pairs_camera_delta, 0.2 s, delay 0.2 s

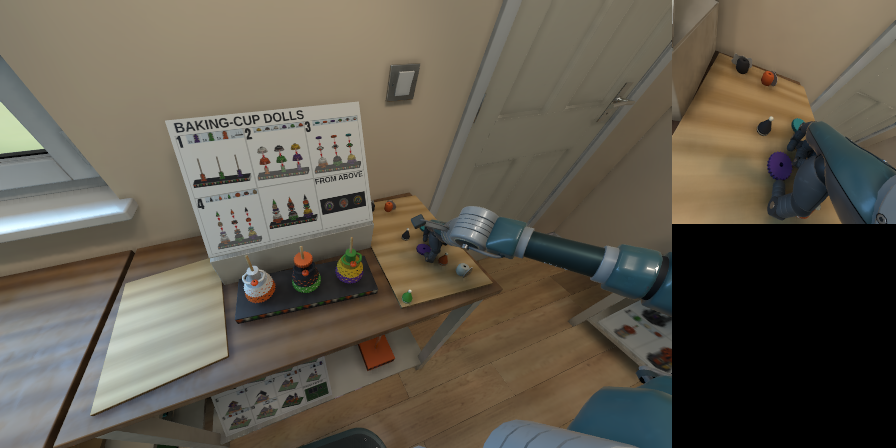R 261 74 658, -10 71 70, 20 -67 71, 29, tips 16 16 107, 16 77 108, 6 43 74, -10 40 66, -22 39 60. Base. Head -14 43. Camera 1281, 0 -73 -68

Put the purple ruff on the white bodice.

position x=+1 y=+8 z=+7 grip=-1 thumb thumb_x=-1 thumb_y=-1 thumb_z=+0 index index_x=+0 index_y=+0 index_z=+0 middle middle_x=+0 middle_y=+0 middle_z=+0 ring ring_x=+0 ring_y=+1 ring_z=-1 little little_x=+0 little_y=+0 little_z=+0 | base forward=+0 left=+0 turn_left=+0.0
